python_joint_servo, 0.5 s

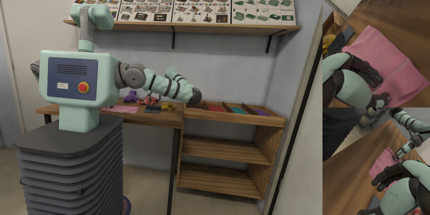R joints 23 71 1 120 141 -104 -16, 380 -281 920, 0 0 -100, 0 100 0, 44, tips 12 11 104, 18 67 105, 3 68 105. L joints 44 37 -29 107 105 -99 -8, 449 93 812, 0 0 -100, 2 100 0, 19, tips 13 -26 103, 17 -57 105, 3 -59 105. Torso joints 187. Base. Camera -650 -471 1158, 95 13 -27, 15 -99 6
right.servo_j([0.405, 1.236, 0.021, 2.098, 2.462, -1.820, -0.286])
right.gripper.move(0.044)
right.move_thumb(0.012, 0.011, 0.104)
right.move_index(0.018, 0.067, 0.105)
right.move_middle(0.003, 0.068, 0.105)
left.servo_j([0.761, 0.650, -0.502, 1.866, 1.840, -1.733, -0.146])
left.gripper.move(0.019)
left.move_thumb(0.013, -0.026, 0.103)
left.move_index(0.017, -0.057, 0.105)
left.move_middle(0.003, -0.059, 0.105)
torso.move(0.187)
base.move(0.000, 0.000, 0.000)

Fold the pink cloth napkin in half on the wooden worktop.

right.move_thumb(0.012, 0.012, 0.104)
right.move_index(0.018, 0.068, 0.105)
left.servo_j([0.753, 0.648, -0.502, 1.866, 1.834, -1.730, -0.154])
left.gripper.move(0.000)
left.move_thumb(0.014, -0.039, 0.100)
left.move_index(0.017, -0.046, 0.103)
left.move_middle(0.003, -0.050, 0.104)
